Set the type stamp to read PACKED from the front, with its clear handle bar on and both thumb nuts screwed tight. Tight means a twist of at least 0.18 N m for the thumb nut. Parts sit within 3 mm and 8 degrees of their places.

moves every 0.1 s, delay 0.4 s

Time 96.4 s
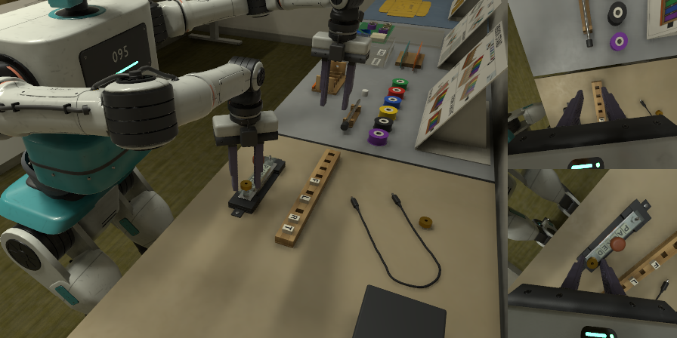C535 R497642434499600500598500521039e466560368 L553616487500600500591500459045e505563542

R500500500500500500497
R500500500500500500497
R500500500500500500497
R500500500500500500497
R500500500500500500497
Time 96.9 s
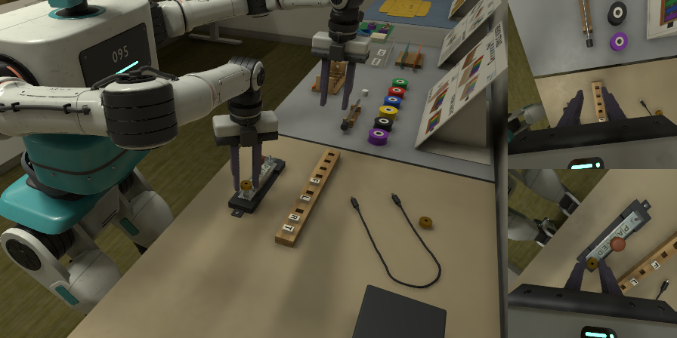C535 R497642434499600500598500521032e466560368 L553616487500600500591500459045e505563542

R500500500500500500497
hold
R500500500500500500497
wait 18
R500500500500504500500
R500500500500510500500
R500500500500514500500
R500500500500515500500
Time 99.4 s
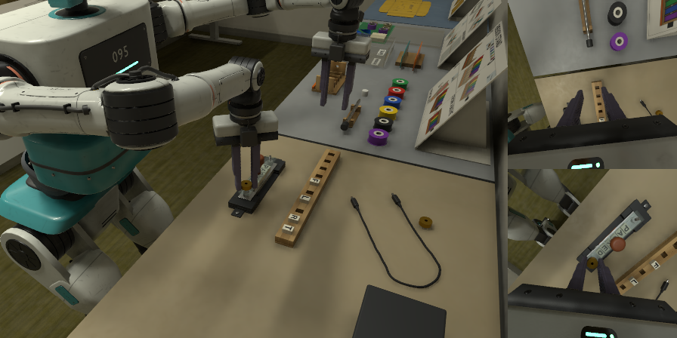C535 R497642434500600500598500521025e466560368 L553616487500600500591500459045e505563542

R500500500500515500500
R500500500500515500500
R500500500500515500500
R500500500500515500500
R500500500500515500500
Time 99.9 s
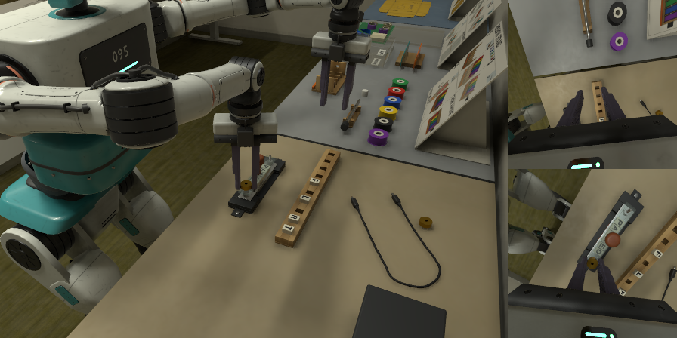C535 R497642434500600500600500499025e466559368 L553616487500600500591500459045e505563542

R500500500500515500500
R500500500500515500500
R500500500500515500500
R500500500500515500500
R500500500500515500500
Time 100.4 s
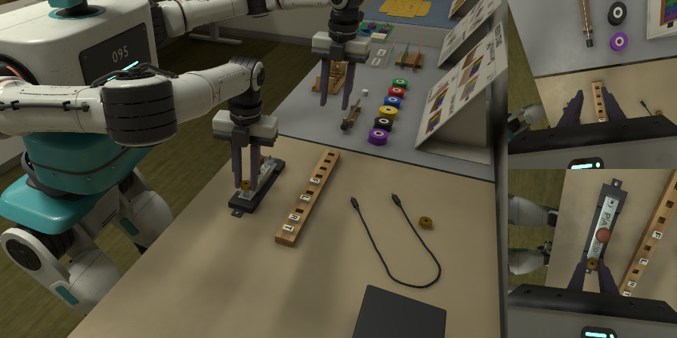C535 R497642434500600501596500471025e466559368 L553616487500600500591500459045e505563542

R500500500500515500500
R500500500500515500500
R500500500500515500500
R500500500500515500500
R500500500500511500500
